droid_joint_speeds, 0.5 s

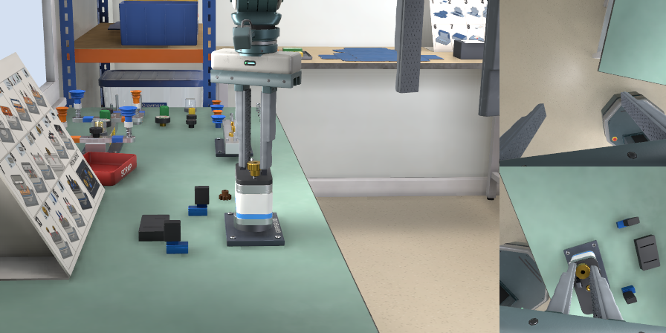R joints 91 18 -95 88 -89 86 -154, 638 -36 133, 0 0 -100, 70 -71 0, 23. L joints 89 52 -64 90 89 -115 37, 622 403 307, 0 0 -100, 0 -100 0, 128. Torso joints 680. Base. Camera 1125 1062 439, -39 -89 -26, -92 40 1

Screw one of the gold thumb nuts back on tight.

[-0.01, 0.00, -0.02, 0.00, -0.01, -0.02, 0.60, 0.85, -0.01, 0.00, 0.00, 0.00, 0.00, 0.01, 0.00, 0.00, 0.005, 0.000, 0.000, 0.000]
